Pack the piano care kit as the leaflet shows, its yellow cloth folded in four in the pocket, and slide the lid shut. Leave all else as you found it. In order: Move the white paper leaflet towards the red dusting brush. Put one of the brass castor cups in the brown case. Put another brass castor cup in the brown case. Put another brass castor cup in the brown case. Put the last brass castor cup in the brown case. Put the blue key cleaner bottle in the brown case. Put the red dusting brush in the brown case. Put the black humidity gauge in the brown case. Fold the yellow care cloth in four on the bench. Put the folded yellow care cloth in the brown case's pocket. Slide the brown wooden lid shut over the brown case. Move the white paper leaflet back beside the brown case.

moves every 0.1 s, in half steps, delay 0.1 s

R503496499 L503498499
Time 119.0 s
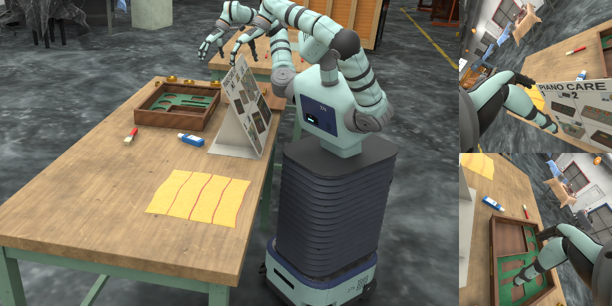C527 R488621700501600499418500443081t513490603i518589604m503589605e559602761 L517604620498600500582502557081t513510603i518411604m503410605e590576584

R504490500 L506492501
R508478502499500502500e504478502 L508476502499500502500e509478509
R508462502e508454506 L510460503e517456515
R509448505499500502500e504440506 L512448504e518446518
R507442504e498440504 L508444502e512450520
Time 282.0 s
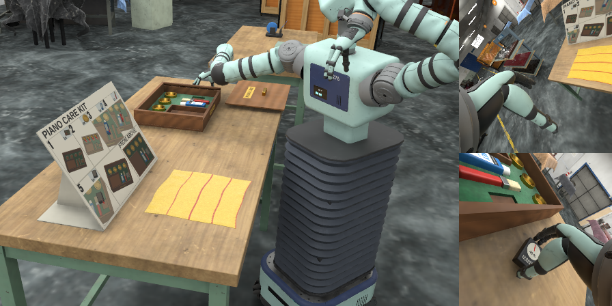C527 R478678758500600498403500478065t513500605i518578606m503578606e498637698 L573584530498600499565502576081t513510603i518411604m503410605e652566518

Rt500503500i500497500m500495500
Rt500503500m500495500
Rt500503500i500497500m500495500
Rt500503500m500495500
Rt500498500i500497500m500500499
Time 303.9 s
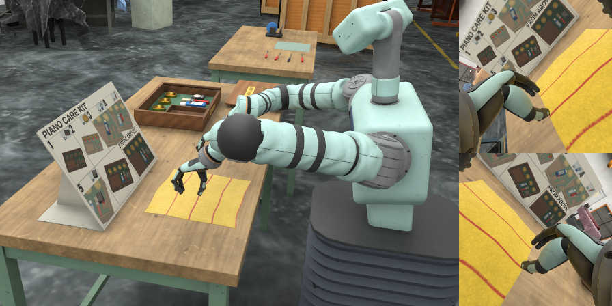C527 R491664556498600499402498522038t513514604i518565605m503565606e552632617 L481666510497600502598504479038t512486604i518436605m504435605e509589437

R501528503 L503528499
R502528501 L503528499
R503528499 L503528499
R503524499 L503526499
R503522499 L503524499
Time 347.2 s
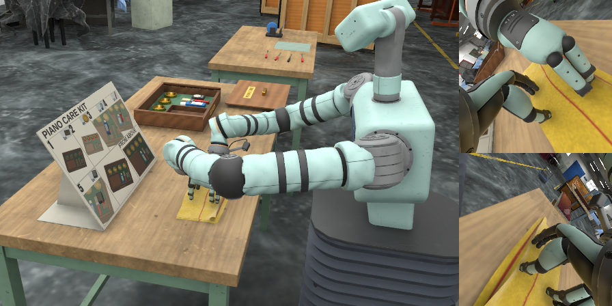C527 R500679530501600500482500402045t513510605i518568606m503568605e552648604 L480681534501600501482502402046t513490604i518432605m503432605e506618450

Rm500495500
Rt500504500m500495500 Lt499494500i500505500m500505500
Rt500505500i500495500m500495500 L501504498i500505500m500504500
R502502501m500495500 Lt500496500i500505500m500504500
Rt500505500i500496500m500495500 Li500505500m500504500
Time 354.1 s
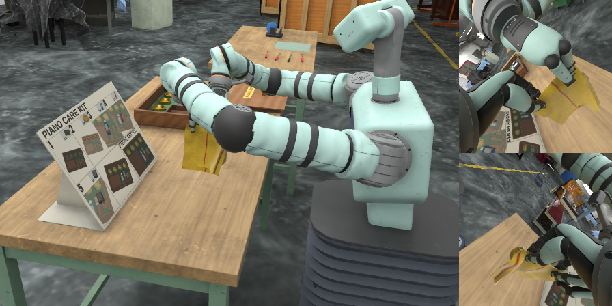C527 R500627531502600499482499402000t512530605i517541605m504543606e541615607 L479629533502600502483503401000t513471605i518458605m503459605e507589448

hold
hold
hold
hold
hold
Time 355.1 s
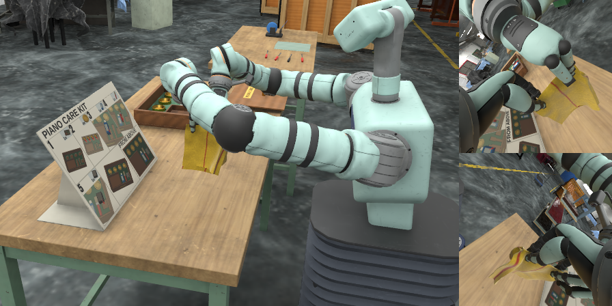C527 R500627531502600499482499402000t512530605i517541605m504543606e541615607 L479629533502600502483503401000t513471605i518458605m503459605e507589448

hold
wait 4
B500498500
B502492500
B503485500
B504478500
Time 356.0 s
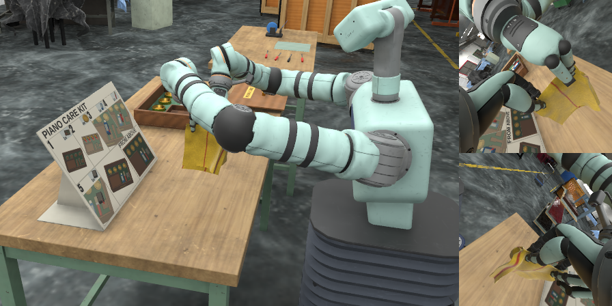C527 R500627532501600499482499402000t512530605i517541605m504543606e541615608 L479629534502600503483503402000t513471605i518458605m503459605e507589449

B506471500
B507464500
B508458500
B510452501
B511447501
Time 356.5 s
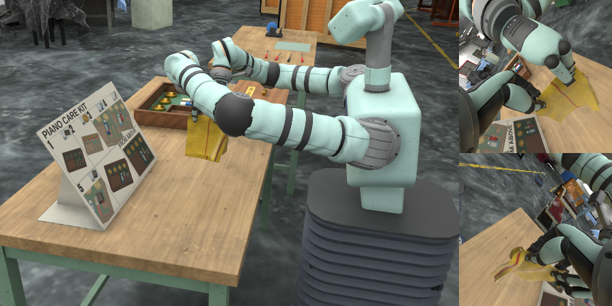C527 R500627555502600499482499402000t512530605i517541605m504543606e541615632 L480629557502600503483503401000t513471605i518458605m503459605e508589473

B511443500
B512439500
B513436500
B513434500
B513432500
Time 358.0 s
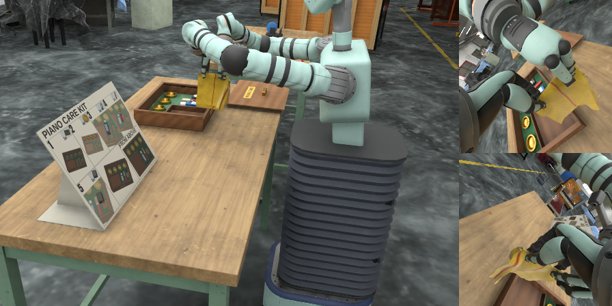C527 R501627658502600498482499402000t512530605i517541605m504543606e542615732 L481629661502600502484502401000t513471605i518458605m503459605e509589572

B507462500
B506468500
B505475500
B504482500
B502489500
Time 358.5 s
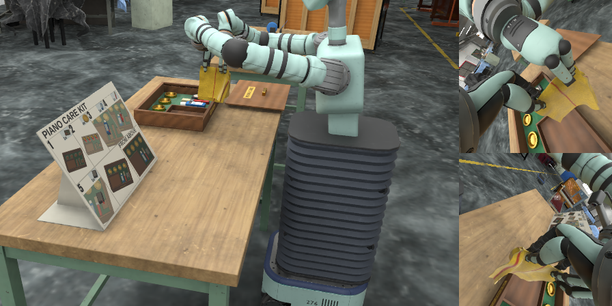C527 R502627677501600498482499402000t512530605i517541605m504543606e542615752 L482629680502600502484502401000t513471605i518458605m503459605e510589592

hold
hold
hold
hold
hold
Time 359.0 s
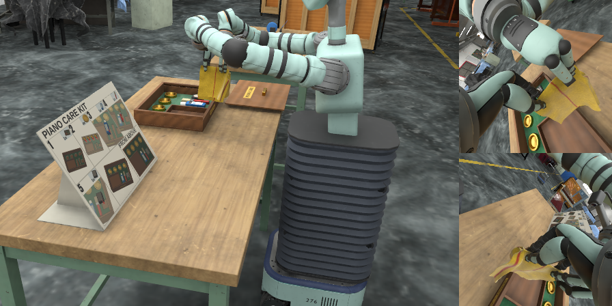C527 R502627678501600499482499402000t512530605i517541605m504543606e542615755 L482629680502600503484503401000t513471605i518458605m503459605e510589595

hold
hold
hold
hold
hold
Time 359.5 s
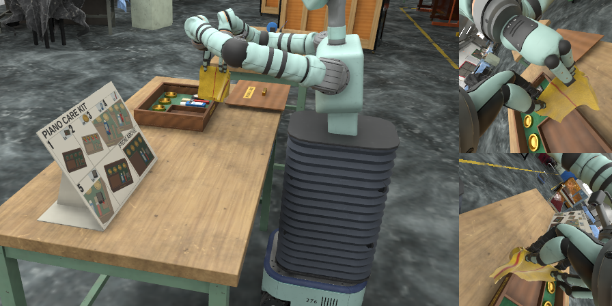C527 R502627678502600499482499402000t512530605i517541605m504543606e542615755 L482629681502600502484503401000t513471605i518458605m503459605e510589595

hold
hold
hold
hold
hold
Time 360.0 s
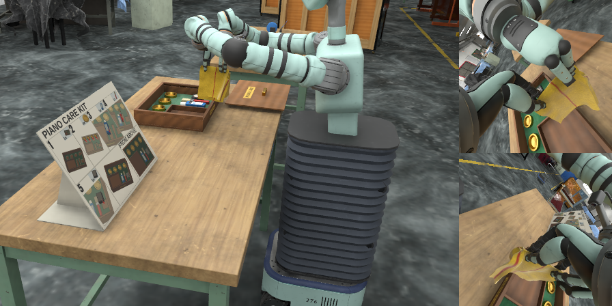C527 R502627678502600499482499402000t512530605i517541605m504543606e542615755 L481629681502600502484503401000t513471605i518458605m503459605e510589595

hold
hold
hold
hold
hold
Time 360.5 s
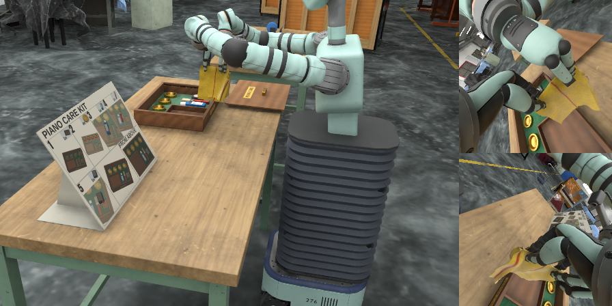C527 R502627678502600499482499402000t512530605i517541605m504543606e542615755 L481629681502600502484503401000t513471605i518458605m503459605e510589595

hold
hold
hold
hold
hold
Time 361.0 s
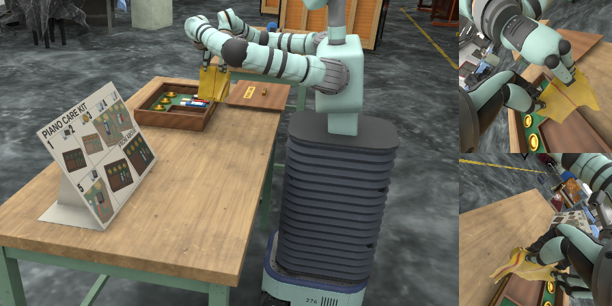C527 R502627678502600499482499402000t512530605i517541605m504543606e542615755 L481629681502600502484503401000t513471605i518458605m503459605e510589595

hold
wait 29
R498498495 L499498493
R493498487501500503500 L492498485501500503500
R487498478502500505500 L487498478502500505500
R482498469501500507500 L481498470501500507500
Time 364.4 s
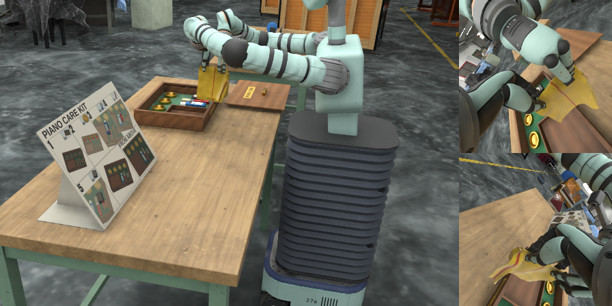C527 R500628677500600499482499402000t512530605i517541605m504543606e542615753 L480629679500600503483503401000t513471605i518458605m503459605e510589594

R478496464501500507500 L477498466501500507500
R477496461501500507500 L476498463501500507500
R474498462503500508500 L476496463501498507500
R474498462503500508500 L476496463498498508500
R474498462500500509500 L476498463498500508500
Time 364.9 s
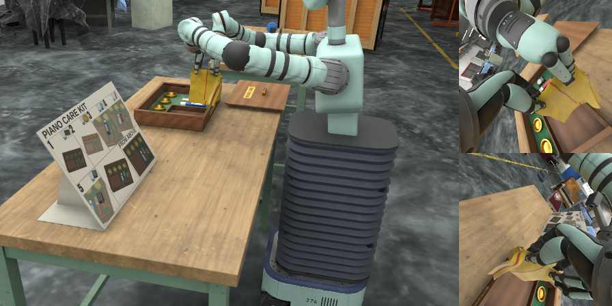C527 R493628666495600501482500402000t512530605i517541605m504543606e537614744 L473629669494600504484503401000t513471605i518458605m503459605e511589588

R476496463500498509500 L474498462501500507500
R476498463503498508500 L474498462501500507500
R476500463503500508500 L476498463500500509500
R478498464502500510500 L476498463500500509500
R478496464500500509500 L476498463501500507500
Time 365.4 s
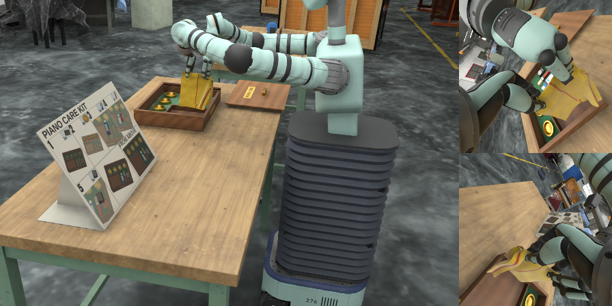C527 R485629656488599502483500401000t512530605i517541605m504543606e533612733 L465630659487599504484502401000t513471605i518458605m503459605e512590582

R475498465500500509500 L476500463501500507500
R472502466502500510500 L473502464500498509500
R472502468502500510500 L472504468500498509500
R470504471500500509500 L470508471501500507500
R470508476500502509500 L469512473501500507500
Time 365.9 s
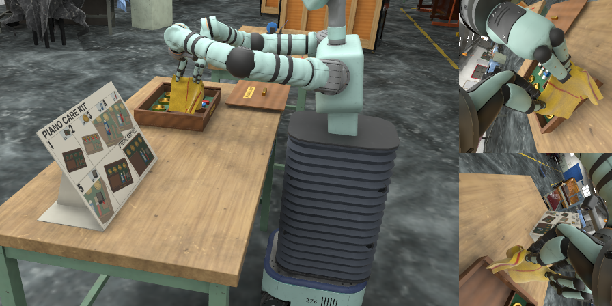C527 R476630645480598504484500401000t512530605i517541605m504543606e532610718 L455631648479598505484502401000t513471605i518458605m503459605e513592577

R469512477502502510500 L469514477500500509500
R472514479502500510500 L471516481502500510500
R475518483500500509500 L475520483501500507500
R483524489 L483524489500500504500
R491530495500500504500 L490532497500500504500
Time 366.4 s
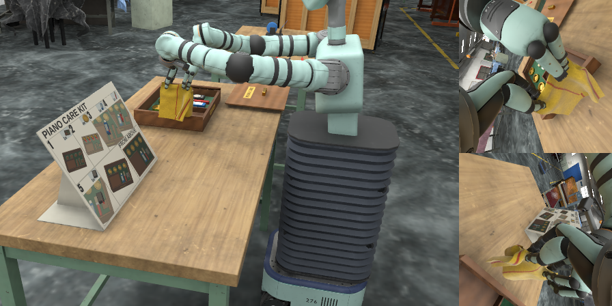C527 R468635640474597505484501401000t512530605i517541605m504543606e532610710 L447636642473596506484502401000t513471605i518458605m503459605e513595577

R496534500 L497538501
R501540503 L504540506
R505540507 L506540510
R504538513 L506538514
R507532522 L509532522
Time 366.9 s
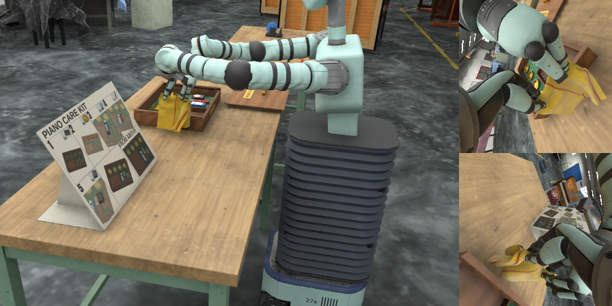C527 R467646640473596505484500401000t512530605i517541605m504543606e532616709 L446648643472596506484502401000t512471605i518458605m503459605e512601577

R511526532 L509524531
R511520539 L509520536
R512514542 L511516541
R511512544 L511514544
R510514543 L513512545
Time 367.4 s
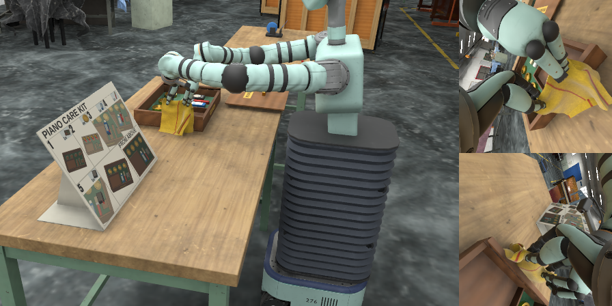C527 R468653650472596505483500401000t512530605i517541605m504543606e533624719 L448655653472596506484501401000t512471605i518458605m503459605e510605581

R511514544 L512512542
R511512544 L512514542
R511510541 L511512539
R511510537 L510508534
R509506527 L509506527
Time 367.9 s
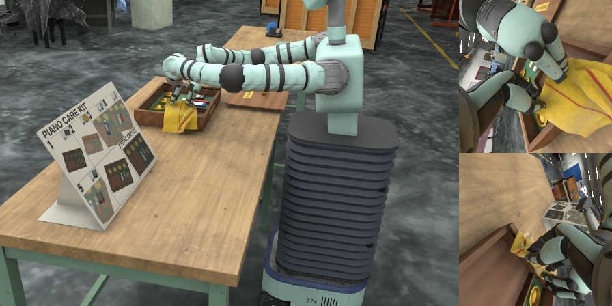C527 R471658662473596505483500401000t512530605i517541605m504543606e536630731 L450659665472596506484501401000t512471605i518458605m503459605e508607590

R507504517 L507504522
R505500512
hold
hold
hold
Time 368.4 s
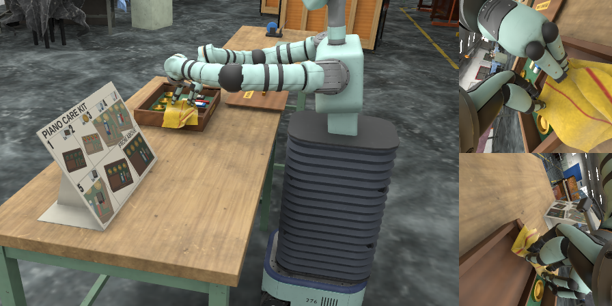C527 R471659664473596505484500401000t512530605i517541605m504543606e537631733 L451660667472596506484501401000t512471605i518458605m503459605e508608592

hold
hold
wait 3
R504498504 L503498504
R505500507 L505500507
R504500511 L506500510
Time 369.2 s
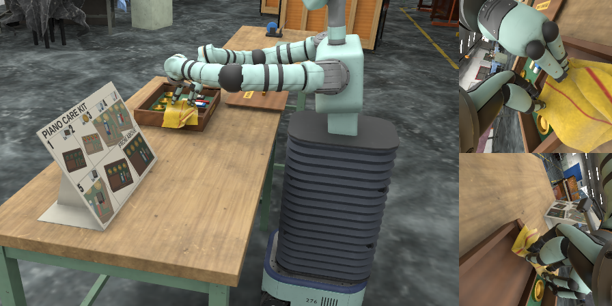C527 R471659665473596505484500401000t512530605i517541605m504543606e537631733 L451661668472596506484502401000t512471605i518458605m503459605e508608592

R503500513 L504500511
R504502513 L504502511
R505502512 L504502511
R504502511 L504502511
R504502511 L505502512
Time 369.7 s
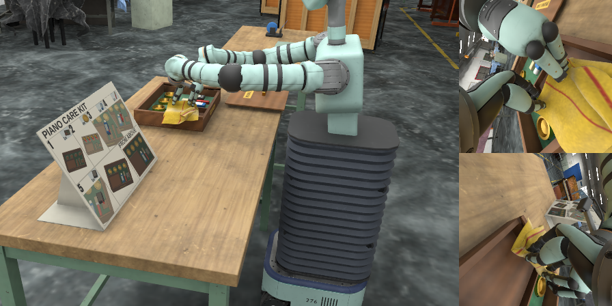C527 R472661668473596505483500401000t512530605i517541605m504543606e538632736 L451662671472596506484501401000t512471605i518458605m503459605e508609594

R505502512 L505502512
R506500510 L504500509
R504500509 L504500509
R504500511 L504502511
R504502511 L504502511
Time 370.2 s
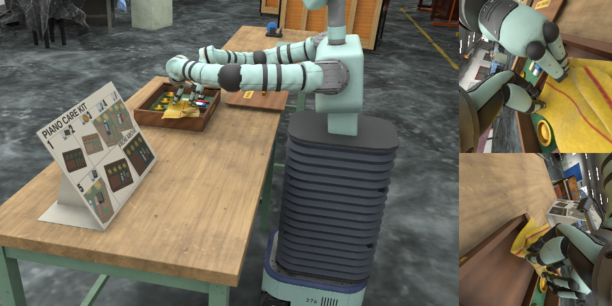C527 R472662671473596505484500401000t512530605i517541605m504543606e539633738 L451663673472596506484501401000t512471605i518458605m503459605e508609597

R504502511 L504500511
R505502512 L504500509
R505502512 L506502510
R504500511 L506502510
R504500509 L504500509
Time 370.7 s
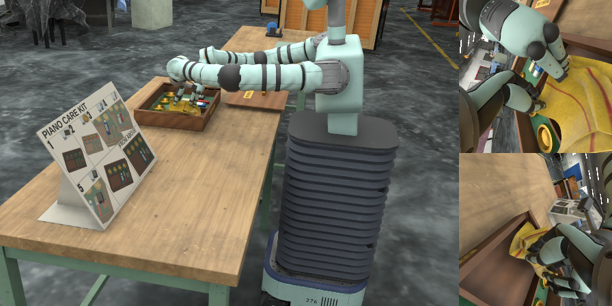C527 R472663674473596505484500401000t512530605i517541605m504543606e540634740 L452664676472596506484501401000t512471605i518458605m503459605e507610599

R506502510 L503500508502500501500
R505502512 L503502508
R504500511 L504502511
R504500509 L504502511500500500500
R504502509 L504502509
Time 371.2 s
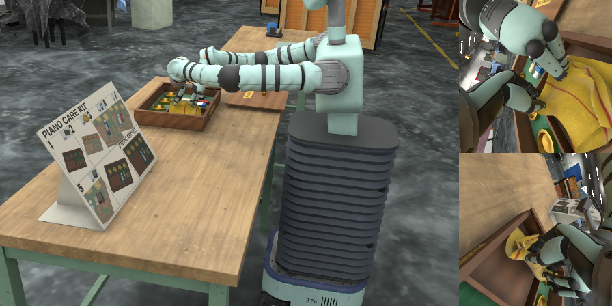C527 R473665677473596505484500401000t512530605i517541605m504543606e541635742 L452666679472596507484502401000t512471605i518458605m503459605e507611602

R504502509 L505502507
R504502509 L505502507
R504502509 L504502509
R504502509 L504502509
R504502509 L504502509
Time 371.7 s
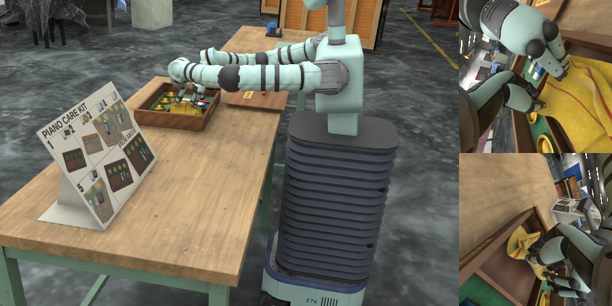C527 R473666679473596505484500401000t512530605i517541605m504543606e543636744 L452667682472596507484502401000t512471605i518458605m503459605e508612604

R505502507 L504504509
R505504507 L504504509
R504504509 L505504507501500498500
R504502509 L505502507
R504502509 L504502509
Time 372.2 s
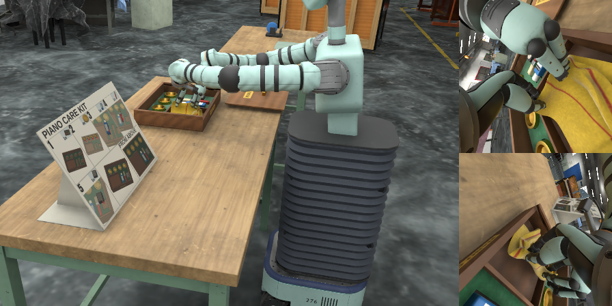C527 R474668682473596505484500401000t512530605i517541605m504543606e544637745 L453669684473596507484503401000t512471605i518458605m503459605e508614607

R504502509 L504504509
R504502509 L505504507
R504504509501500498500 L504502506
R505504507 L504504506
R504504506 L505506507
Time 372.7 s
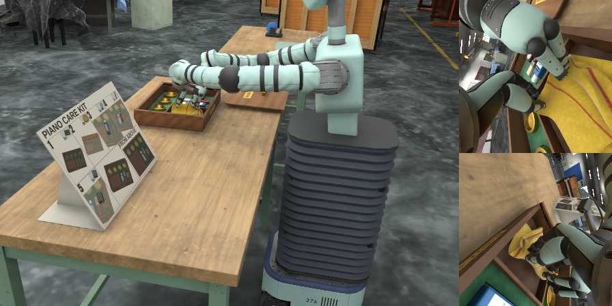C527 R474670684474596505484501401000t512530605i517541605m504543606e545638747 L453671687473596507484503401000t513471605i518458605m503459605e508615609

R504504506 L504506509498500499500
R504506506 L504504506
R504506506 L504504506
R504506504 L504506504
R503506504 L504508502
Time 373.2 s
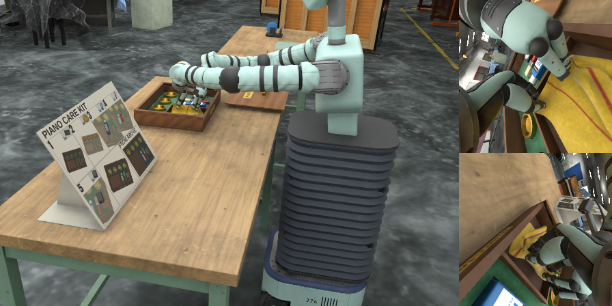C527 R475672686474596505484501401000t512530605i517541605m504543606e546639748 L453673689474596506484502401000t512471605i518458605m503459605e509616613

R503506504498500499500 L504508502
R504506502 L504506502
R504508500 L504506500
R503506499 L503506499
hold
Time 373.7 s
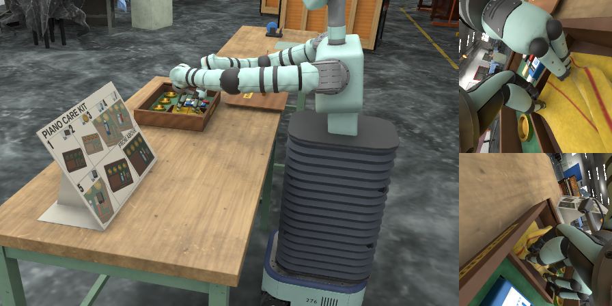C527 R475675687474597504484500401000t512530605i517541605m504543606e547641748 L453676690473596506484502401000t512471605i518458605m503459605e509618614

L504498497
hold
hold
hold
R502496496
Rt501511496i500497498m500498498 L502498496t501490497i500505498m501501499
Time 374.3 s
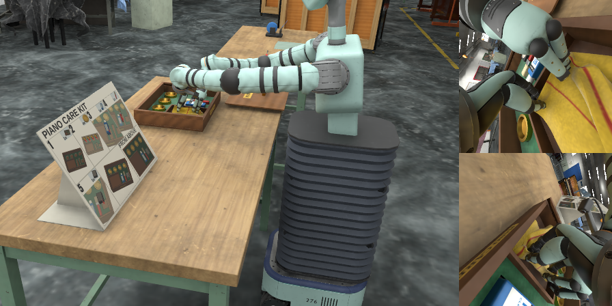C527 R475675687474597504484500401000t512530605i517541605m504543606e547641748 L453676690473596506484502401000t512471605i518458605m503459605e509618614

R500496496t501502498i500506500m500506499 L501498494t501498499i500496500m501493500
R501496494t501495499i500512500m500511499 L501496494t500504500i500488501m501488500
Rt500493500i500512500m500511500 Lt500506500i500488500m500488500
Ri500509500 Lt500506500
Rt500497500i500504500m500503500 Lm500497500
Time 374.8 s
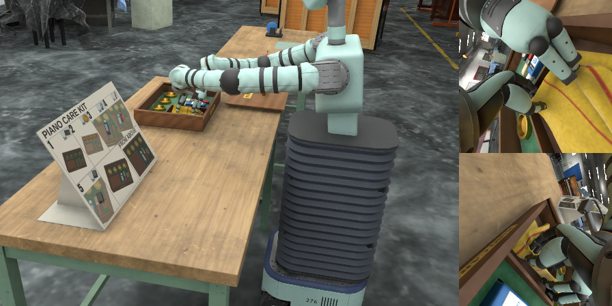C527 R474675686474596504484500401015t513526604i518553605m504553605e546641747 L453676689474596506484502401015t513474605i518447606m503447606e509618614

Ri500501500 Lt500501500i500499500
hold
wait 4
L506496496
hold
hold
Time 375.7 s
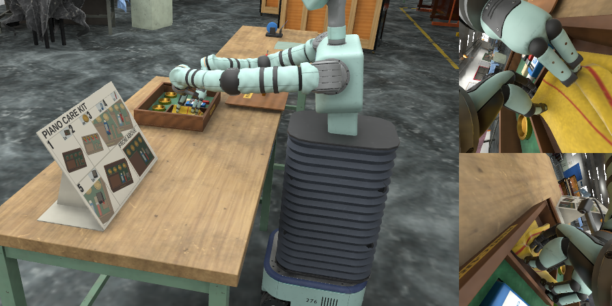C527 R474675686474596504484500401018t513524604i518555605m504555605e546641747 L453676689473596506484502401019t513476605i518445606m504445606e509618614

hold
R503494499 L508486497
R504490500 L511474496
R504486500 L513462493
R505484498 L513454488
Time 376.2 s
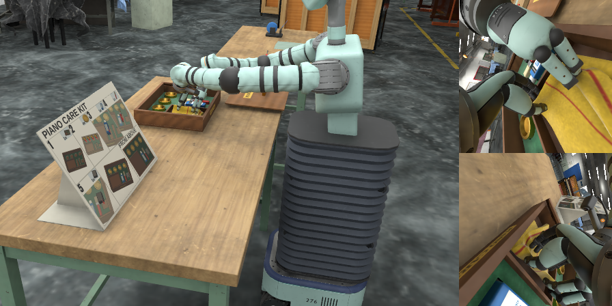C527 R475674686474597504484500401018t513524604i518555605m504555605e546641748 L454673688473596506484502401019t513476605i518445606m504445606e509616612

R506484496 L513450479
R506484496 L513450471501500498500
R505484498 L512450463
R505484498 L509452455
R507482499 L509454455
